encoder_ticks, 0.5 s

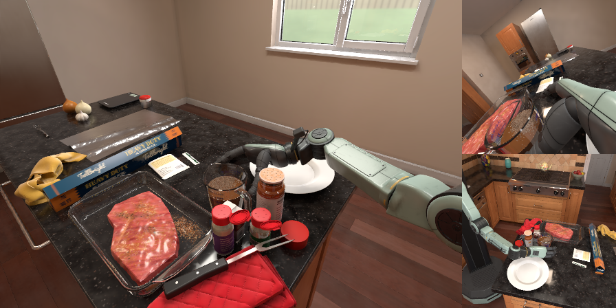R joints -18 29 60 68 -67 -8, 606 428 68, -50 75 -44, 83 56 0, 115, tips 19 -21 143, 27 133 145, 5 134 145, -16 134 141. Torso joints 730. Camera 68 468 485, 85 -6 -53, -8 -100 -3
1838,2382,2729,2820,1288,1955,115,19,-21,143,27,133,145,5,134,145,-16,134,141,730

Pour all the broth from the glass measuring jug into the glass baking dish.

1803,2348,2763,2815,1322,1969,115,19,-21,143,27,134,144,5,134,145,-16,134,141,730
